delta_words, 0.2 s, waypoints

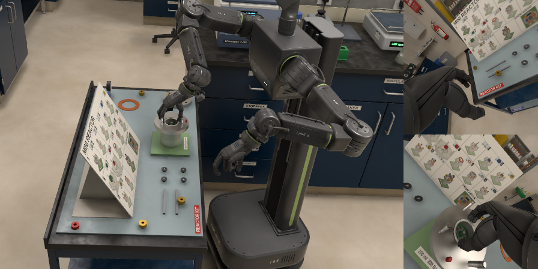R -33 1010 1531, -1 100 0, -97 -1 -22, 48, tips 13 11 105, 20 72 106, 5 71 105, -8 34 54, -18 32 48. L 161 940 1163, 0 100 0, 96 0 29, 55, tips 13 -5 105, 20 -72 105, 5 -73 105, -8 -34 55, -18 -33 50. Base. Camera 1146, 5 57 82, 100 -8 0

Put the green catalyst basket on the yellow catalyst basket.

R left 1 up 31 away 10 tipaway 0 open 9t499493500i500501500m500501500r500500501l500501502 L right 0 open 1t500500500i500500500m500500500r500500499l500500500
